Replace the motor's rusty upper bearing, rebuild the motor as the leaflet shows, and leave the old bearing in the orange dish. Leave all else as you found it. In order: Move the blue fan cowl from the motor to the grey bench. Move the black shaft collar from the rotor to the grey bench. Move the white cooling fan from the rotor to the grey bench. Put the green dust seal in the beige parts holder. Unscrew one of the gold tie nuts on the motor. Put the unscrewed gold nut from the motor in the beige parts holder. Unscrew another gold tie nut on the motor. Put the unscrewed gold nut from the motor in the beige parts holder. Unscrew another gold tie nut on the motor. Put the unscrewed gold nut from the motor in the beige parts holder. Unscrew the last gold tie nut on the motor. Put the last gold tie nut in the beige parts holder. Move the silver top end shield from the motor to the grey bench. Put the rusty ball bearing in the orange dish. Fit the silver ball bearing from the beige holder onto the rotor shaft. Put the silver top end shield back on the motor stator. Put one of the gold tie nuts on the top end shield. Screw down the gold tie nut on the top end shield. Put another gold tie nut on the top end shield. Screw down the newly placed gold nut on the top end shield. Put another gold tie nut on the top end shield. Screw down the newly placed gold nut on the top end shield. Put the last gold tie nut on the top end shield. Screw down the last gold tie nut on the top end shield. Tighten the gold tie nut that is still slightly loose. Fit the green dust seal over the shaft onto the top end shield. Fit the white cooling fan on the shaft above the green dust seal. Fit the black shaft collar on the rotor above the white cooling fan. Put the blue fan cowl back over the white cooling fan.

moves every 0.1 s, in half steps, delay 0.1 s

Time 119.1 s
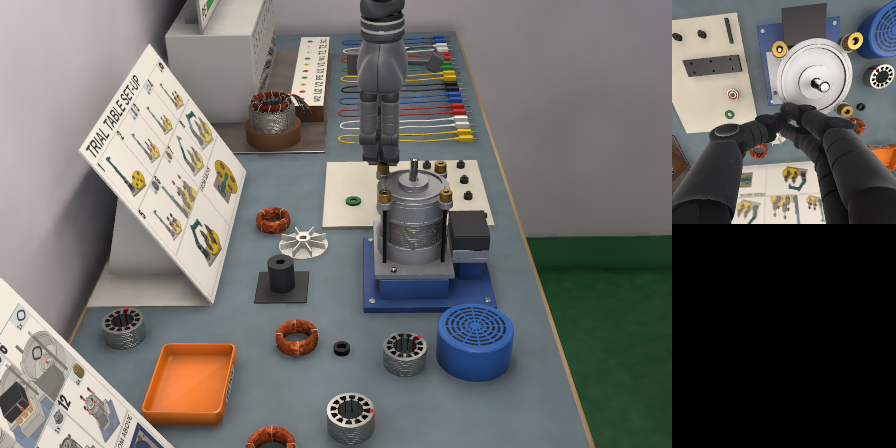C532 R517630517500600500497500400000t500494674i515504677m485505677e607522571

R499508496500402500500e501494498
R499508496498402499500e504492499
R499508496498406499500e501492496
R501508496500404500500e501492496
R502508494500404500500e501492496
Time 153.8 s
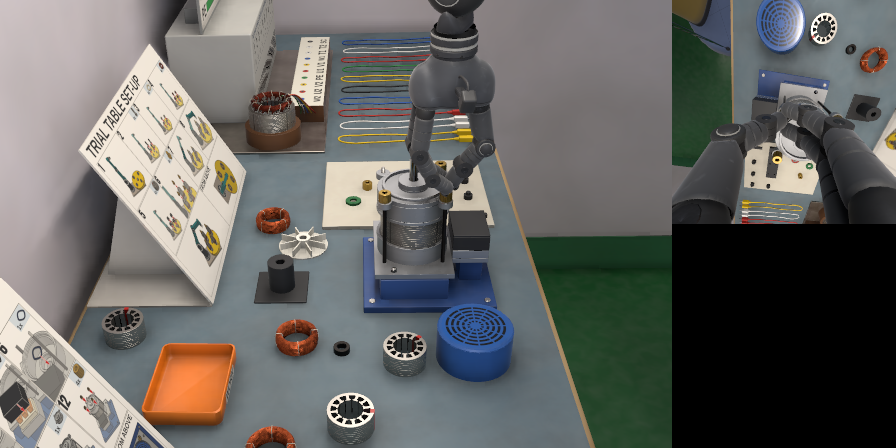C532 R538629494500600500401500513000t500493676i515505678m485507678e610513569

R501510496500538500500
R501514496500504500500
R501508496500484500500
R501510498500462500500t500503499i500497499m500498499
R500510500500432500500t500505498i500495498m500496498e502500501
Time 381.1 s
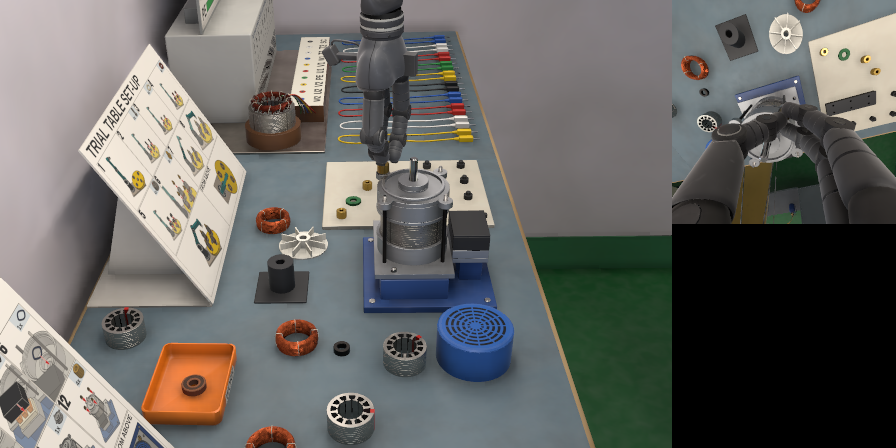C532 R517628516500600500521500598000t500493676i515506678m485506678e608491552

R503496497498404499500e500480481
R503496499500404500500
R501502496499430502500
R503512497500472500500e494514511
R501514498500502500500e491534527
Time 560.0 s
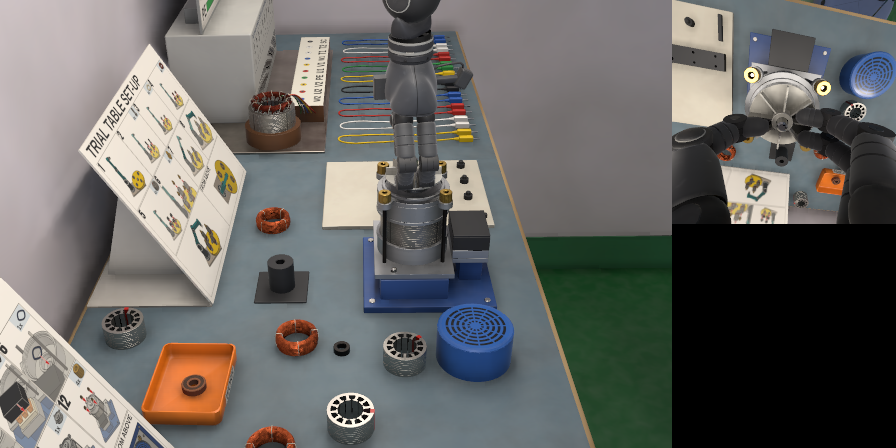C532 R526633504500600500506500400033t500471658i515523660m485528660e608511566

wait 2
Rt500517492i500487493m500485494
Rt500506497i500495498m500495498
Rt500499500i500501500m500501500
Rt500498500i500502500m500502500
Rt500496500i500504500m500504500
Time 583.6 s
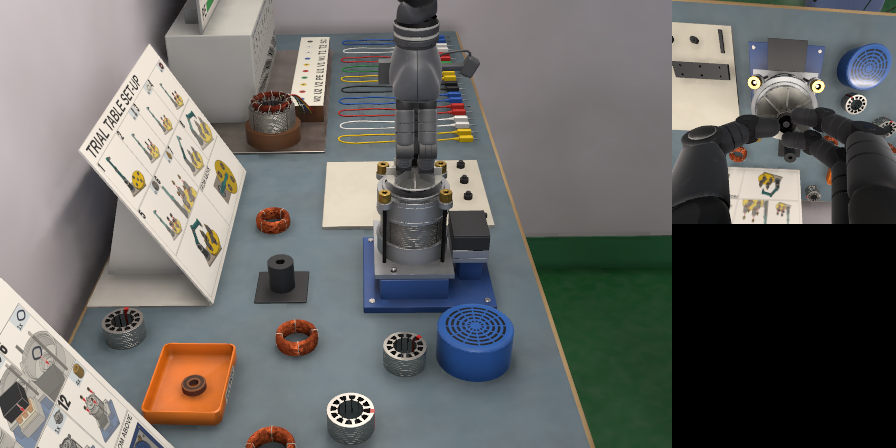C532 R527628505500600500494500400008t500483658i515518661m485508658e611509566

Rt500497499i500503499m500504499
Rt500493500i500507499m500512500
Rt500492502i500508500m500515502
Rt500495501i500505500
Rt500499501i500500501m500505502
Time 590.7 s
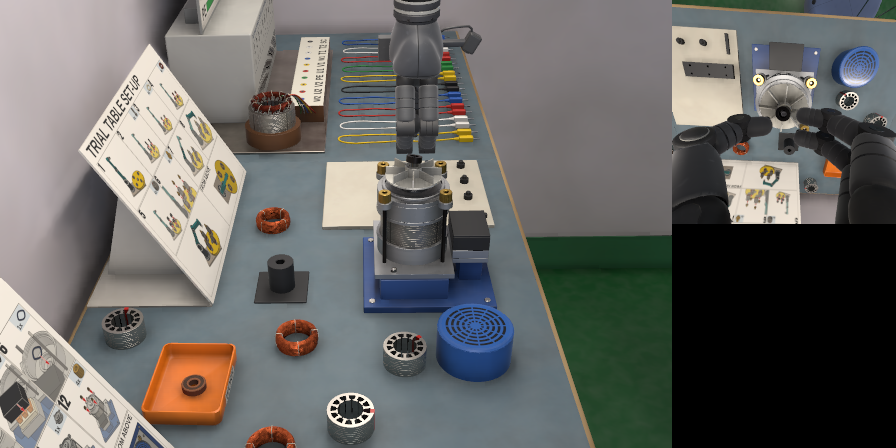C532 R527620505500600500494500400026t500475659i515524660m485523660e613505565

Rt500498502i500502502m500503502
Rt500484513i500516512m500517512
Rt500460521i500541520m500541520
Rt500447516i500552516m500551516
Rt500453504i500544505m500544505
Rt500471497
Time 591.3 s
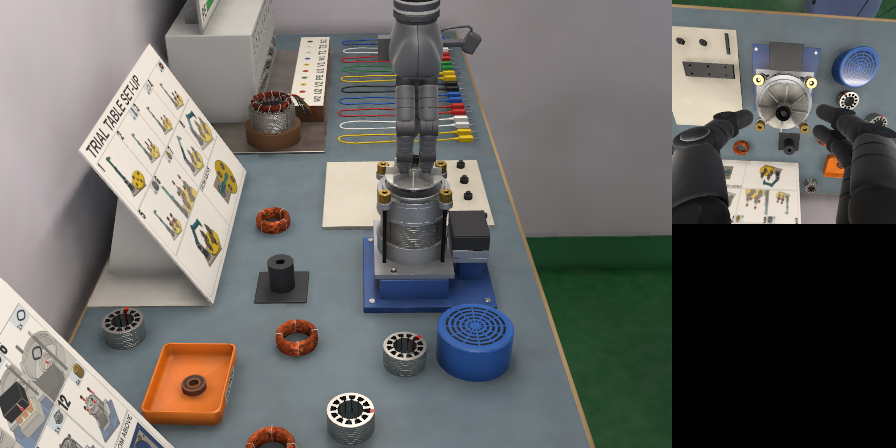C532 R527620505500600500494500400120t500428680i515570681m485570681e613505565

Ri500515497m500515497
Ri500508498
hold
R503496497t500505500i500495500m500496500
R508492496i500495500
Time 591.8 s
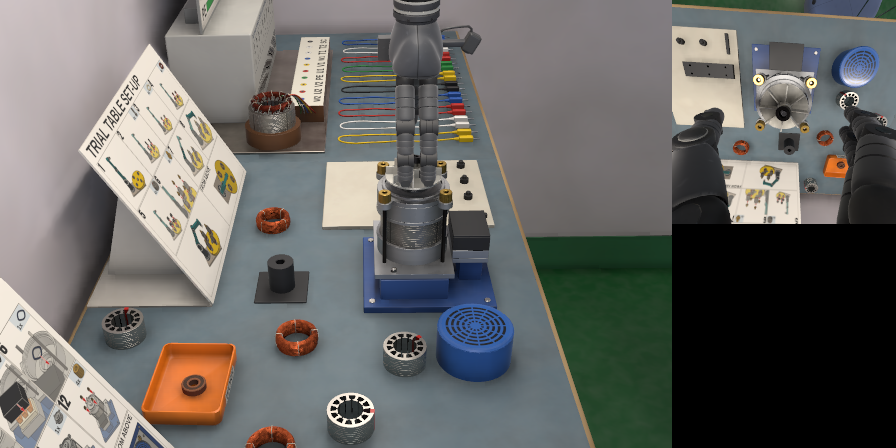C532 R527620505500600500494500400152t500408677i515590678m485591678e613505565

R509490497t500504500i500495500m500495500
R509492497t500504500i500496500m500496500
R508494496i500496500m500496500
Rt500503500i500496500m500496500
Rt500503499i500496499m500496499
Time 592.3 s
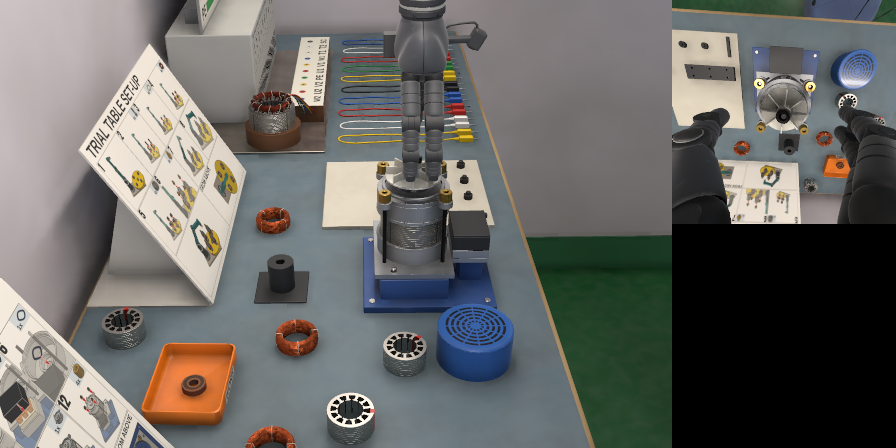C532 R529619505499600500494500400143t500416677i515581678m485582679e615505566

Ri500496499m500496499
Rt500503500i500496500m500496500
Rt500504500i500494500m500495500
Rt500504500i500494500m500495500
Rt500504500i500495500m500495500
Rt500503500i500494500m500495500
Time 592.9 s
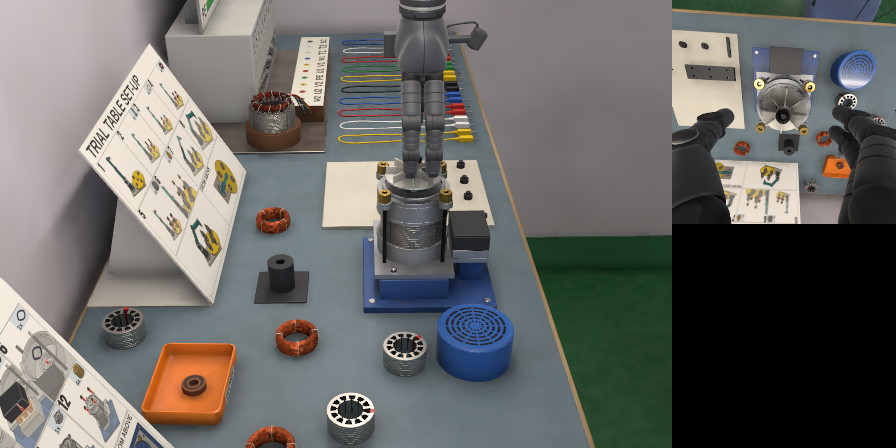C532 R529619505500600500494500400127t500423677i515571678m485573678e615505566

Rt500503500i500494500m500495500
Rt500504500i500494500m500495500
Rt500504500i500494500m500495500
Rt500504500i500494500m500495500
Rt500504500i500494500m500495500
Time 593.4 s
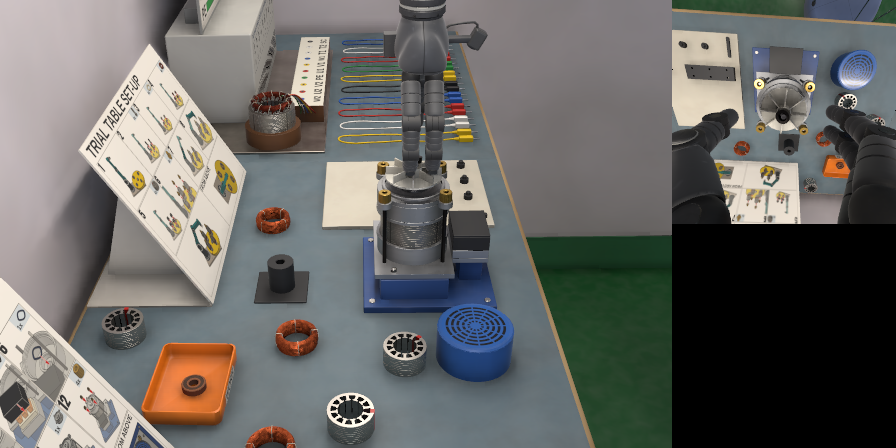C532 R529619505500600500494500400113t500428677i515563678m485566678e615505566

Rt500505500i500494500m500495500
Rt500505500i500494500m500494500
Rt500505500i500494500m500495500
Rt500505500i500494500m500495500
Rt500505500i500495500m500495500
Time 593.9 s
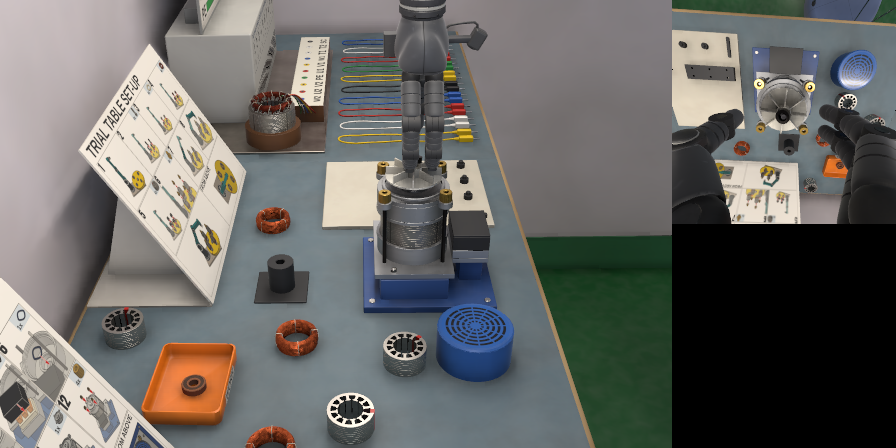C532 R529619505500600500494500400098t500435677i515554678m485558678e615505566

Rt500505500i500495500m500495500
Rt500505500i500495500m500495500
Rt500505500i500495500m500495500
Rt500504500i500495500m500495500
Rt500504500i500495500m500495500
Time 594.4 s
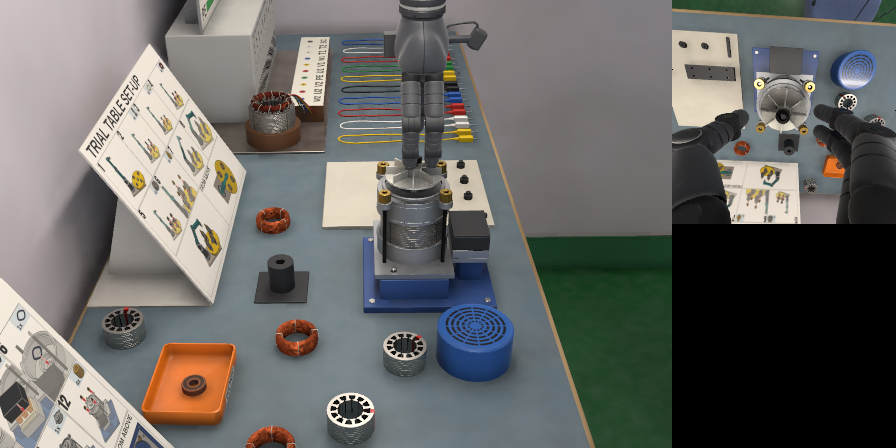C532 R529619505500600500494500400083t500443677i515547678m485551678e615505566

Rt500505500i500495500m500495500
Rt500505500i500495500m500495500
Rt500505500i500495500m500495500
Rt500505500i500495500m500495500
Rt500505500i500495500m500495500
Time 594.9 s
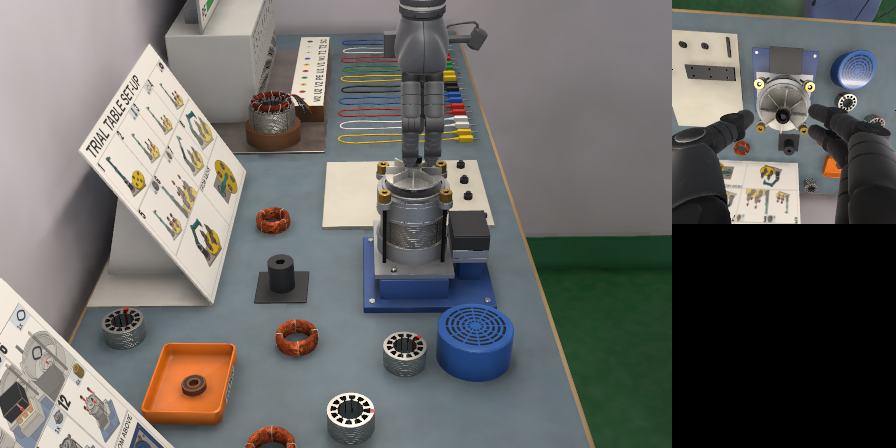C532 R529619505500600500494500400070t500450677i515540678m485544678e615505566

Rt500505500i500495500m500495500
Rt500505500i500495500m500495500
Rt500505500i500495500m500495500
Rt500505500i500495500m500495500
Rt500505500i500496500m500495500
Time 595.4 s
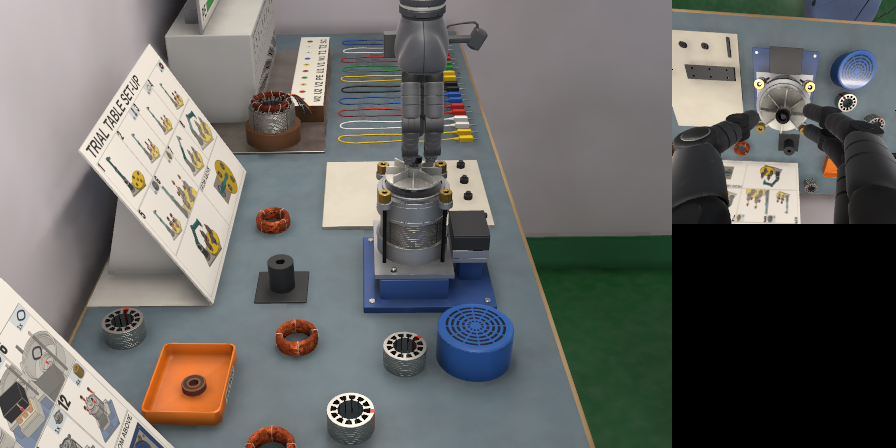C532 R529619505500600500494500400055t500457677i515532678m485537678e615505566

Rt500505500i500496500m500495500
Rt500505500i500496500m500495500
Rt500505500i500496500m500495500
Rt500505500i500496500m500495500
Rt500506500i500496500m500495500
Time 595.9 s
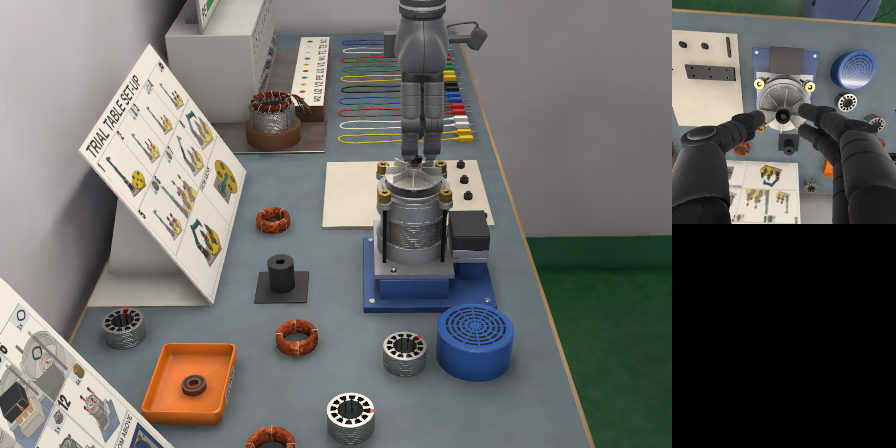C532 R529619505500600500494500400041t500465677i515526678m485529678e615505566

Rt500506500i500496500m500495500
Rt500505500i500496500m500495500
Rt500506500i500496500m500495500
Rt500505500i500496500m500495500
Rt500505500i500496500m500495500
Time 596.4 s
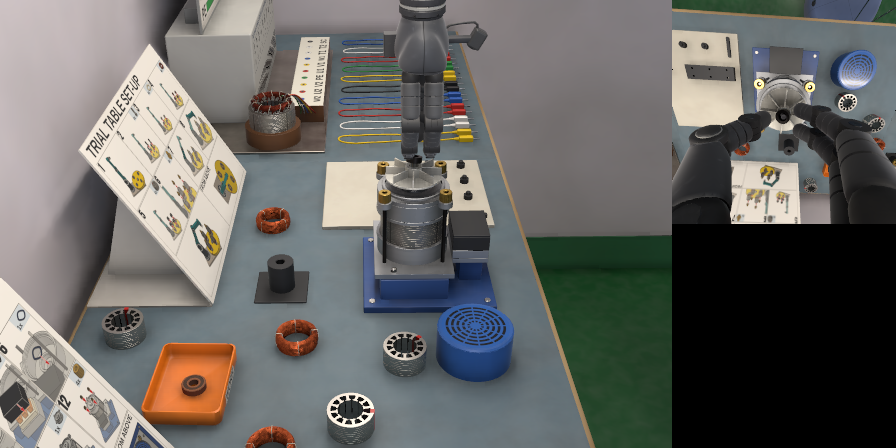C532 R529619505500600500494500400025t500473677i515521678m485522678e615505566

Rt500505500i500496500m500495500
Rt500505500i500496500m500495500
Rt500505500i500496500m500495500
Rt500505500i500496500m500495500
Rt500505500i500496500m500495500
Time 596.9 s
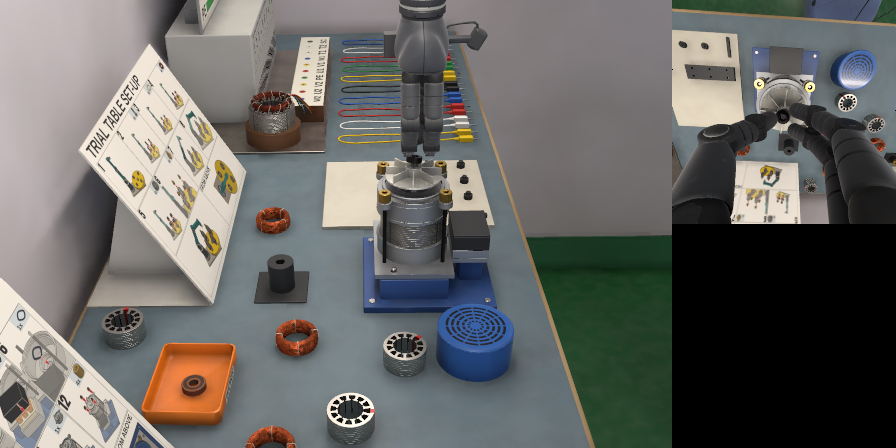C532 R529619505500600500494500400011t500481677i515515678m485515678e615505566

Rt500505500i500496500m500495500
Rt500505500i500496500m500495500
Rt500505500i500495500m500496500
Rt500505500m500497500
Rt500506497i500496498m500495498
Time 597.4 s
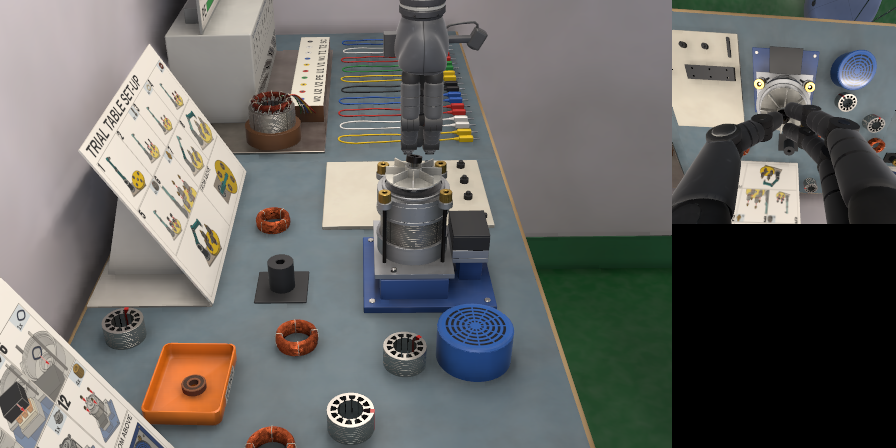C532 R529619505500600500494500400000t500489677i515509678m485508678e615505566

Rt500516492i500488494m500487494
Rt500526485i500480490m500479489
Rt500523487
Rt500516492i500488495m500487494
R501500498t500509495i500493497m500492496e501500498
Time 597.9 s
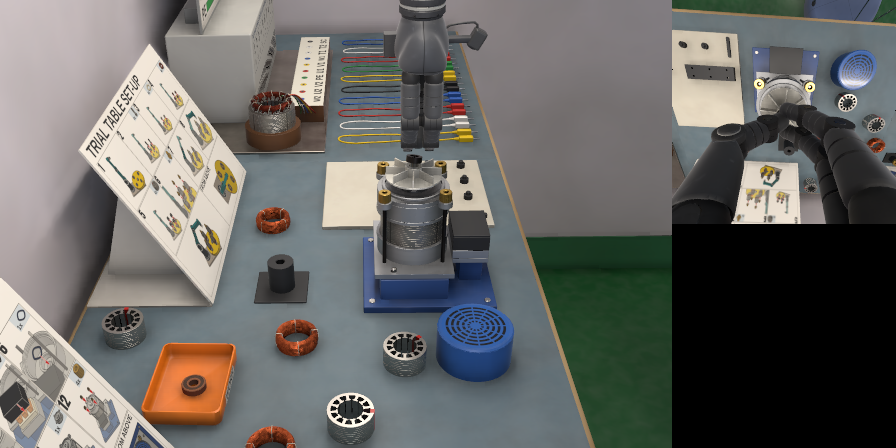C532 R529619505500600500494500400000t500495674i515504676m485503676e615505566

R501508496t500504498i500498499m500497499
R503512497t500498500i500502501m500501500
R503512499499500497500t500497501i500503501m500502501
R503508499
R501506496500500500500
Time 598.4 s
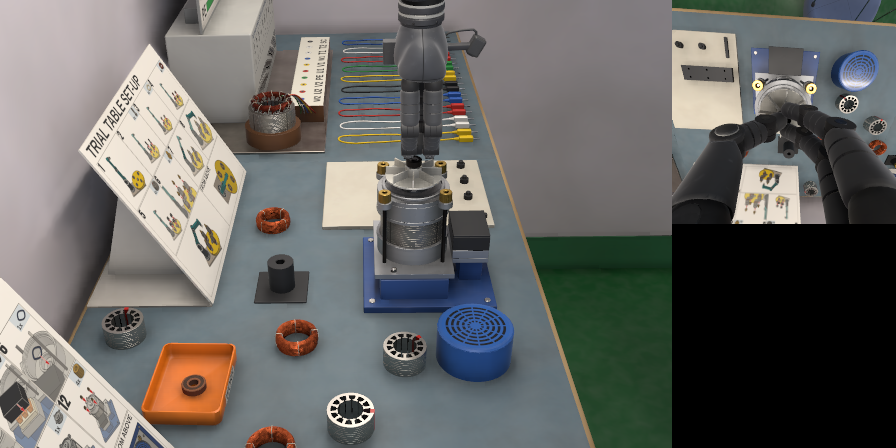C532 R529622505501600500494500400000t500492675i515506677m485505677e614506566

R501506496t500499500
R503508499
R503512499
R503516499i500499500
R503520499
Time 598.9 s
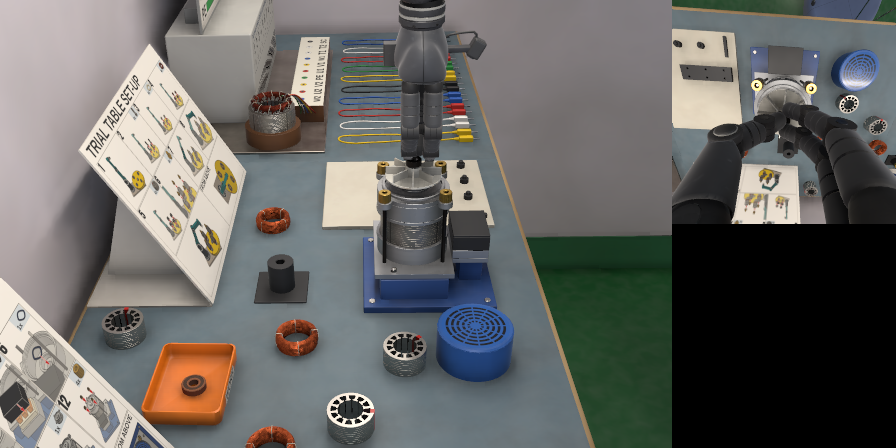C532 R529622505500600500494500400000t500491675i515507677m485504676e614506566

R503524499t500509496i500493497m500496499
R503528499t500520489i500484492m500487494
R503532499t500528483i500478488m500480490
R503532497t500525485i500481490m500483492
Rt500518490i500487493m500489496
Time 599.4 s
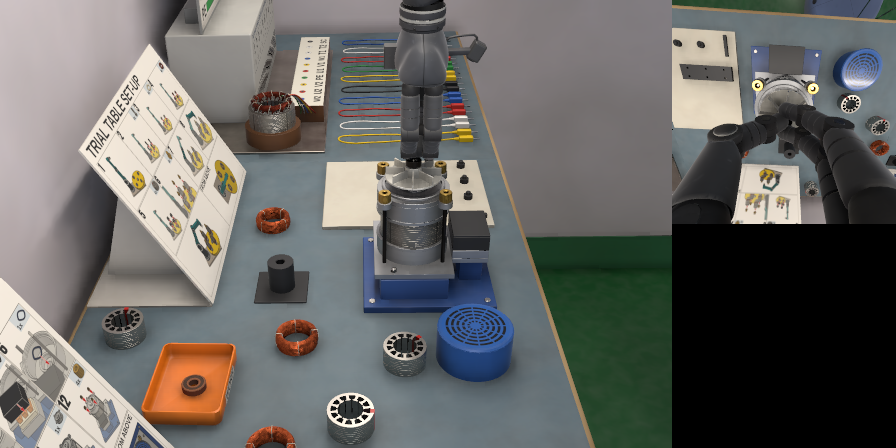C532 R529623505499600500494500400000t500495672i515502675m485501673e613507566

Rt500512494i500491496m500493498
Rt500507497i500496498m500498501
Rt500501500i500501500m500503503
R503524497t500499501i500502501m500505504
R503516497t500494502i500505502m500510505
R503504497t500488503i500510502m500517506
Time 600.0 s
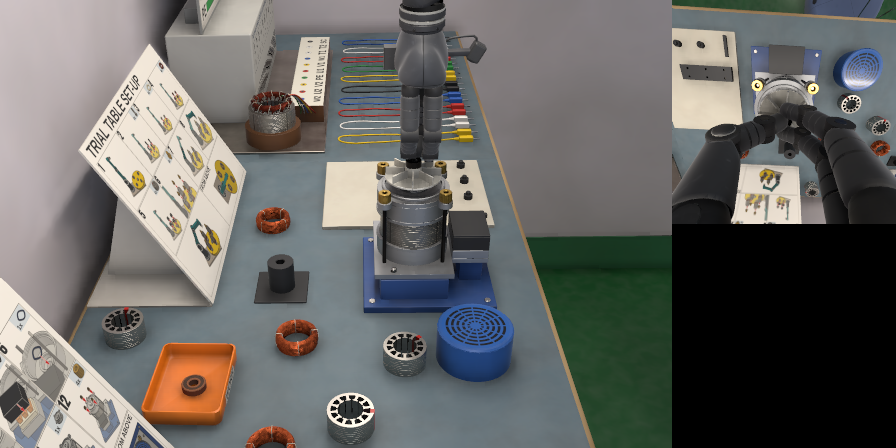C532 R529623505500600500494500400000t500493672i515504676m485500672e613507566

R503492497t500486504i500512502m500520506e506494500
R504480495t500487504m500518506
R506474494t500495502i500504501m500512504
R504478495t500500501m500503501
Rm500498499
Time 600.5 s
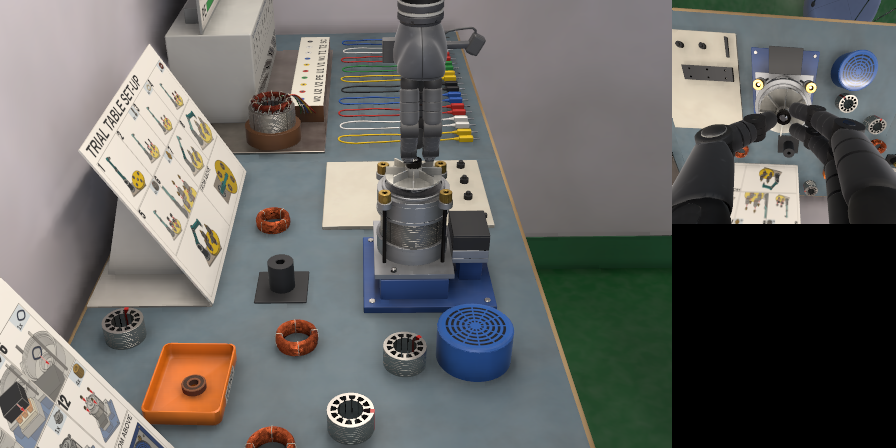C532 R529619505500600500494500400017t500479676i515516678m485520679e615504565

R501496498t500502500i500499500m500497499
Rt500502500
Rt500502500m500498500
Rm500498500
Rt500501501
hold
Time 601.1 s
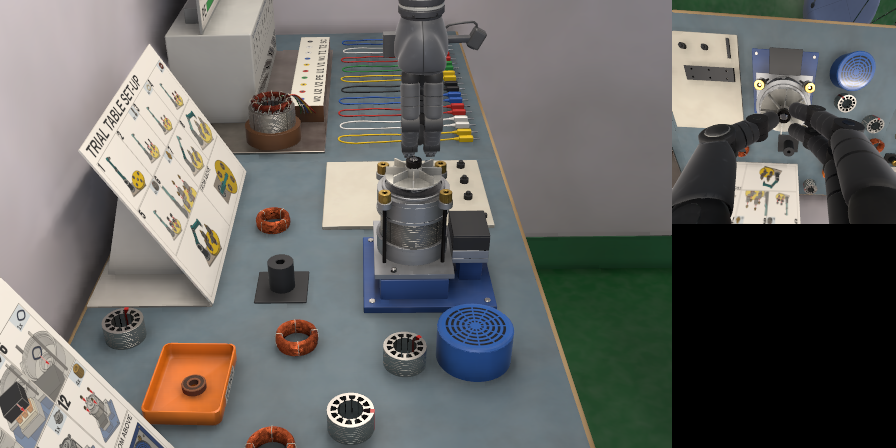C532 R529619505500600500494500400011t500482677i515515678m485516678e615504565

Rt500501500i500499500m500499500
hold
Rt500501500
Rt500506498i500495498m500495498
Rt500503500i500498500m500497500
Rt500506498i500494498m500494498
Rt500512495i500490496m500490496
Rt500502499i500498499m500498499
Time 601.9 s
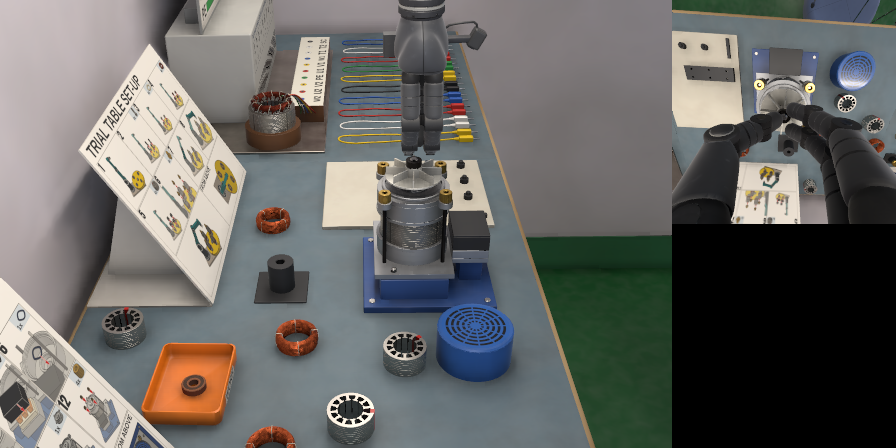C532 R529619505500600500494500400000t500489675i515510677m485510677e615504565

Rt500495503i500504502m500504502
hold
Rt500496502
hold
hold
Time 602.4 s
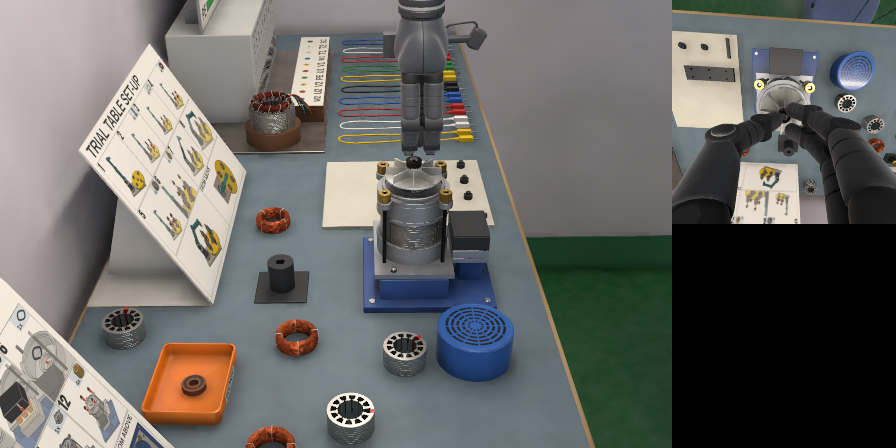C532 R529619505500600500494500400003t500486677i515512678m485512678e615504565

R501508496
R501516496
R501518496502500501500
R499514496
R501512496
R503516499
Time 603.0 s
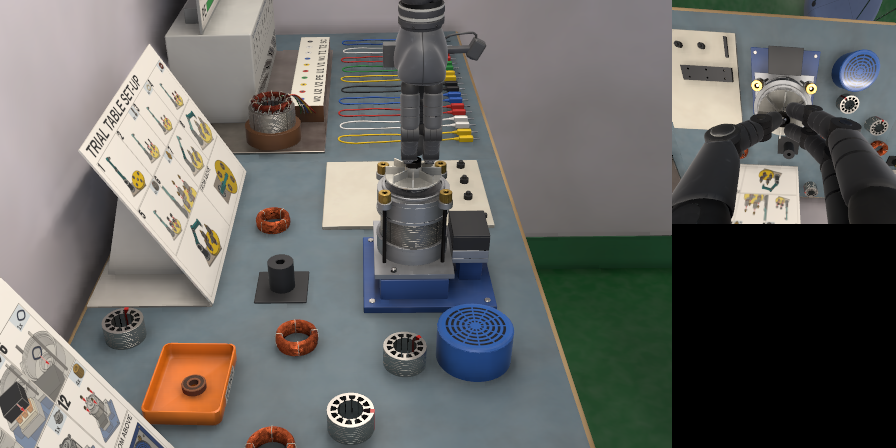C532 R529622504500600500494500400002t500486677i515512678m485510676e613506566

R502520501
R502524501m500504503
R502530501m500504504
R503532499t500502500i500499500m500504503
Rt500505498i500496498m500501501
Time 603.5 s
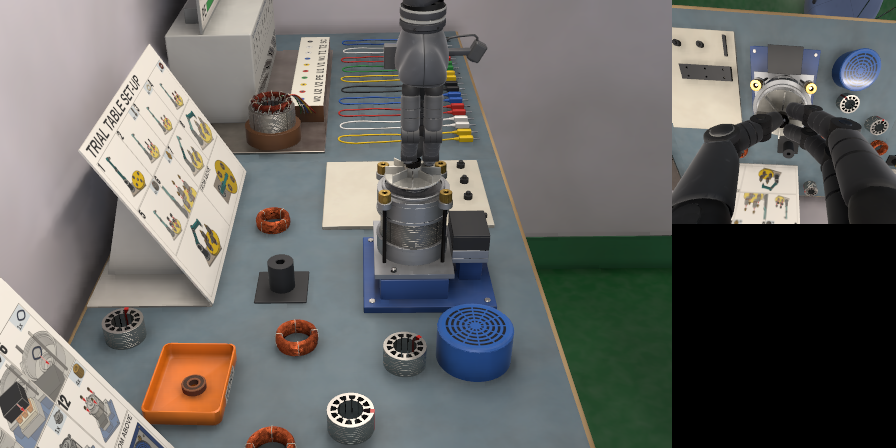C532 R529623504499600500494500400002t500487676i515512678m485510675e613507566

R502532501t500508497i500493497m500498500
Rt500510496i500492497m500496500
Rt500514494i500491496m500492499
R503528499t500515493i500492496m500490498
R503518499t500509496i500500499m500495500
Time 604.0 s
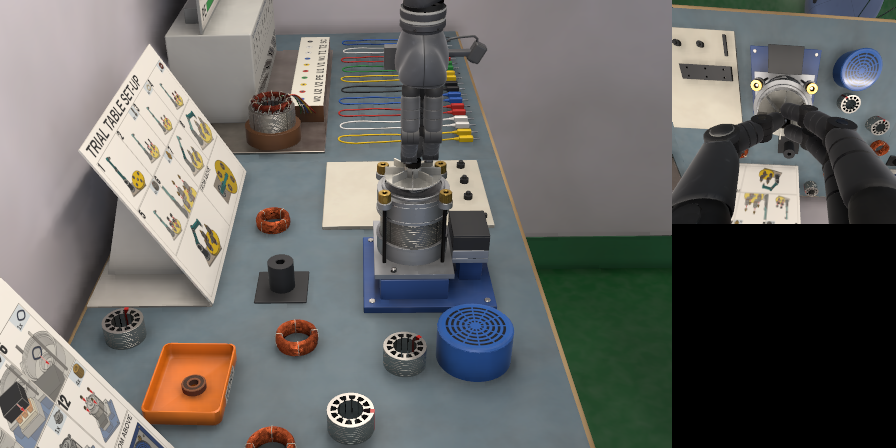C532 R529623505499600501494501400000t500489674i515503674m485511674e613507566

R501504496t500496501i500512503m500506503e502498501
R501496496501492498500t500488502i500519504m500512504
R499488497500480500500t500486503m500514505
R494488498500464500500i500510502m500516505
R494494500500454500500t500496501
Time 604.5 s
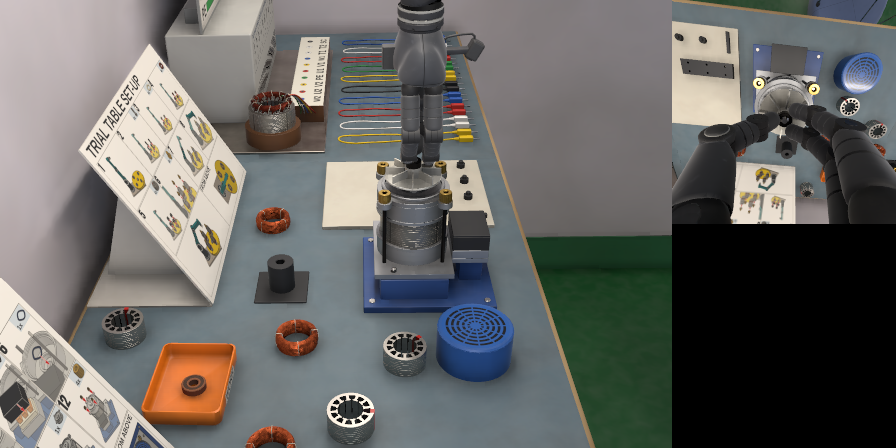C532 R528622505500600500505500400019t500478676i515519678m485519677e613505565

R494502498500464500500m500502500
R498506499500482500500m500498499e496502499
R501510498500494500500
R501510496m500498500
R501512498
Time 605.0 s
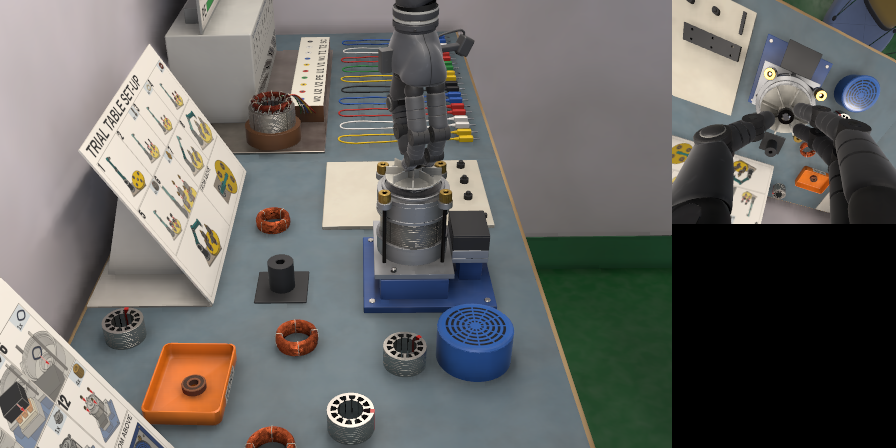C532 R527624505500600500527500404024t500476677i515522678m485523678e612506565

R501510498
R501506496
hold
hold
R500494500i500502501
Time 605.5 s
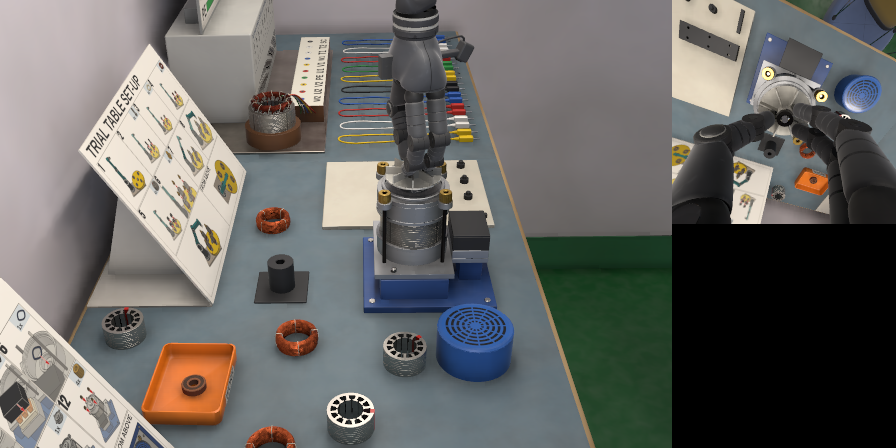C532 R527625505500600500527500404023t500476677i515521677m485522678e612506565

R501482498502508501500
R502476494502528501500
R502476492500546500500e506496502
R502482494500542500500
R501488496502528501500
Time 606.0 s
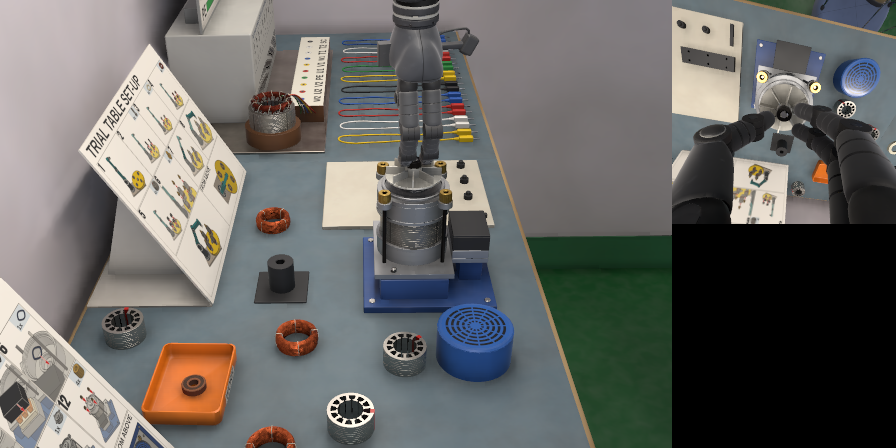C532 R527621505500600500501500400023t500476677i515522678m485522678e613505565

R501494496500514500500
R501496496500504500500
hold
hold
Rt500497501i500503501m500504501
R501498498t500481506i500519505m500520505
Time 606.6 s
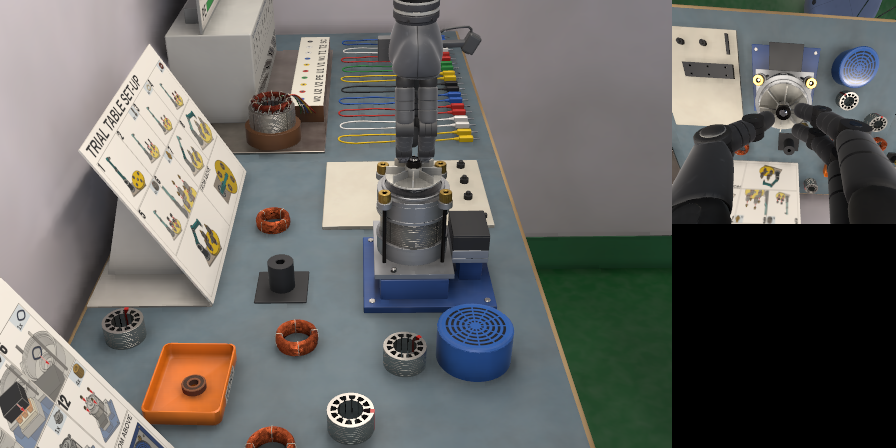C532 R527620505500600500494500400024t500476677i515523678m485522678e613505565

Rt500456506i500540505m500544505
Rt500445501i500558500m500552501
Rt500455495i500545496m500548495
Rt500474494i500530494
Rt500486495m500514496
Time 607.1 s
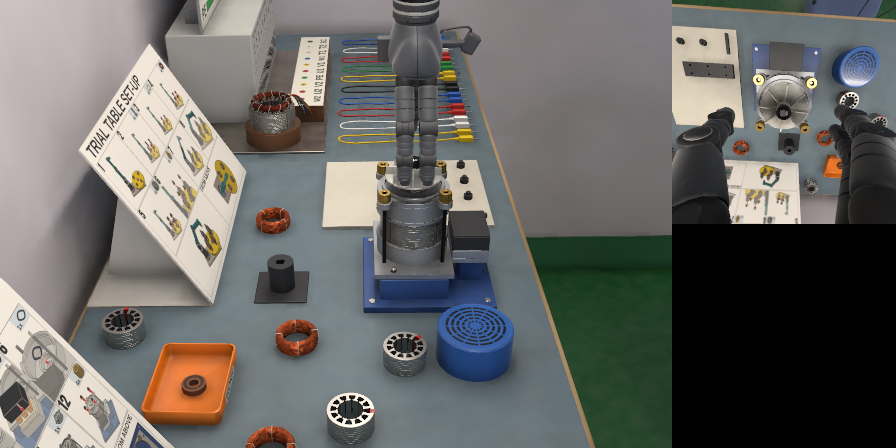C532 R527620505500600500494500400149t500414679i515585680m485586680e613505565

hold
hold
Rt500508500i500492500m500493500
Rt500513500i500488499m500489499
Rt500512500i500489499m500490499
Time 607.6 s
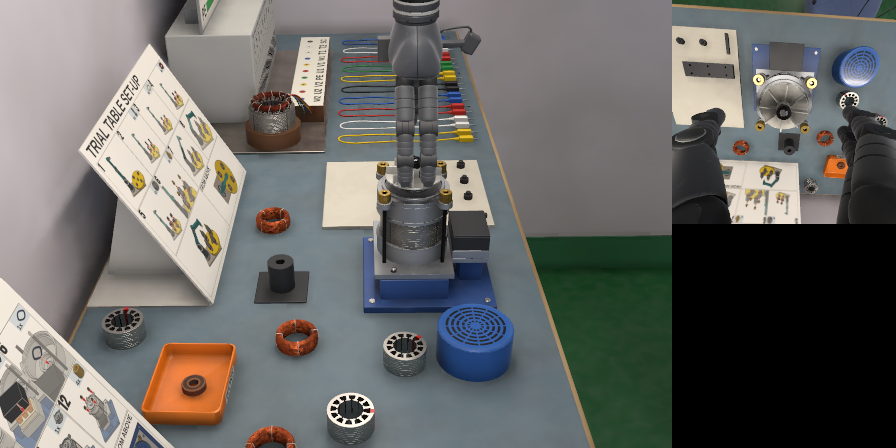C532 R527620505500600500494500400144t500416677i515582679m485582679e613505565

Rt500509499i500490499m500490499
Rt500507500i500488500m500489500
Rt500506500i500488500m500488500
Rt500506500i500488500m500488500
Rt500507500i500488500m500488500
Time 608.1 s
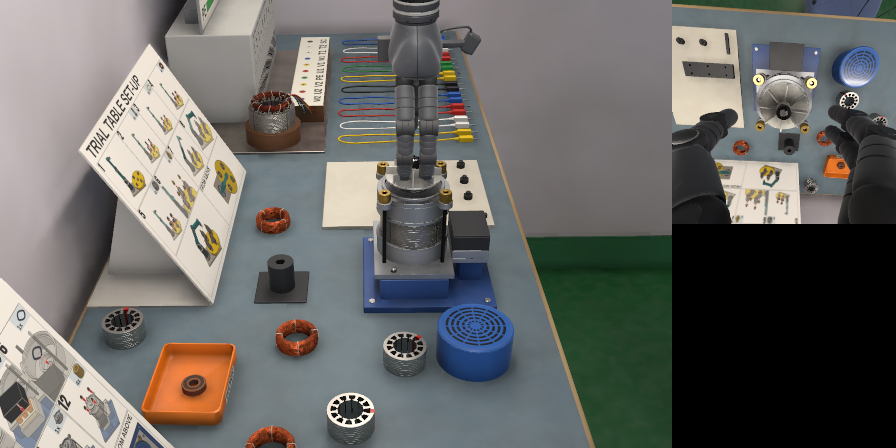C532 R527620505500600500494500400114t500428677i515564678m485565678e613505565

Rt500507500i500488500m500488500
Rt500508500i500488500m500488500
Rt500509500i500488497m500488499
Rt500509500i500488492m500488494
Rt500510500i500487486m500488488
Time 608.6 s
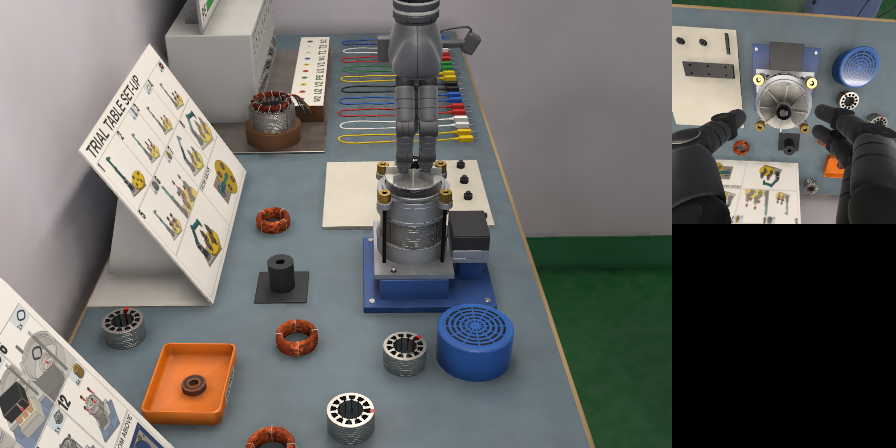C532 R527620505500600500494500400082t500441677i515545675m485546676e613505565

Rt500510500i500487486m500487484
Rt500510498i500489490m500489488
Rt500512491i500490496m500490494
Rt500512485m500491498
Rt500511485i500495500m500494500
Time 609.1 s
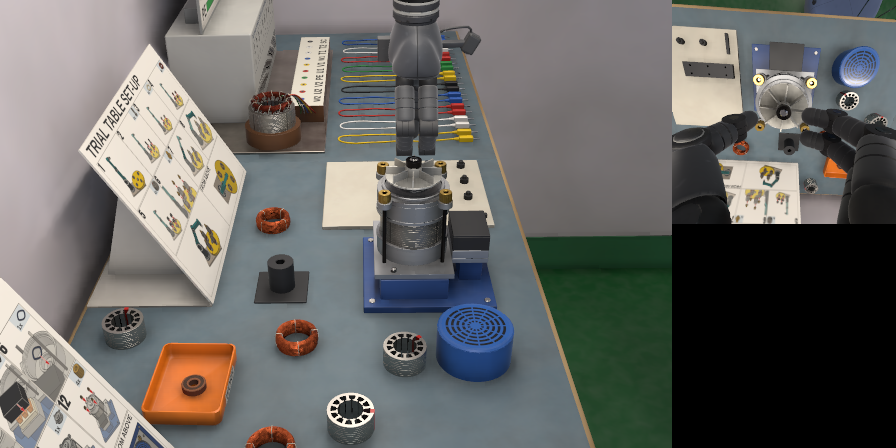C532 R527620505500600500494500400046t500459668i515527660m485528660e613505565

Rt500510490i500496500m500495500
Rt500508496
Rt500507499
Rt500505500
Rt500504500
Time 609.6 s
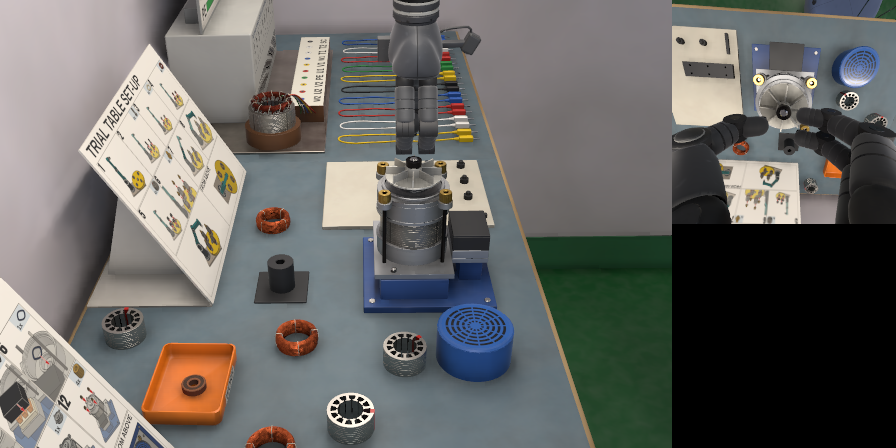C532 R527620505500600500494500400029t500472658i515523660m485523660e613505565

Rt500503500
hold
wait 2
R503510497
R503522497
R501530496
